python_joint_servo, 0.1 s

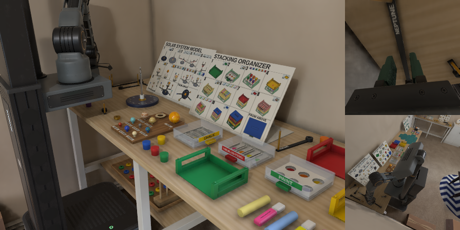R joints -58 47 114 0 19 65, 271 340 804, 0 0 -100, -11 -99 0, 30. Torso joints 545. Base. Camera -358 -1300 1285, 54 76 -37, 81 -59 -2
arm.servo_j([-1.016, 0.816, 1.984, -0.003, 0.338, 1.134])
arm.gripper.move(0.030)
torso.move(0.545)
base.move(0.000, 0.000, 0.000)

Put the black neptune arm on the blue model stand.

arm.servo_j([-1.016, 0.834, 1.975, -0.003, 0.329, 1.134])
